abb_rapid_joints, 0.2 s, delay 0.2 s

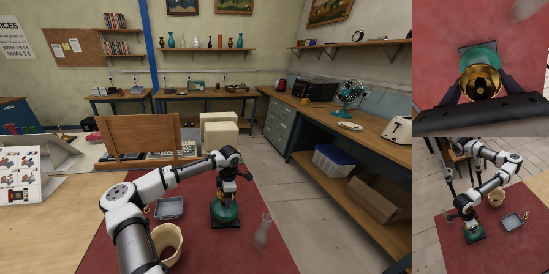R joints -37 87 86 110 -88 -95 19, 690 -146 951, 0 0 -100, -100 4 0, 78. Torso joints 684. Base. Camera 261 -10 1501, 87 -10 -49, -11 -99 0
MoveAbsJ [-36.6,86.6,85.9,109.5,-88.2,-95.1,19.3], vmax, fine, tool0;
g_MoveTo 78.0;
Set_torso [683.6];
Set_base [0.0,0.0,0.0];

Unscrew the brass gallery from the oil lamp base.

MoveAbsJ [-36.6,86.4,85.7,109.7,-87.9,-95.2,1.9], vmax, fine, tool0;
g_MoveTo 68.2;
Set_torso [685.7];
Set_base [-0.1,0.0,0.0];
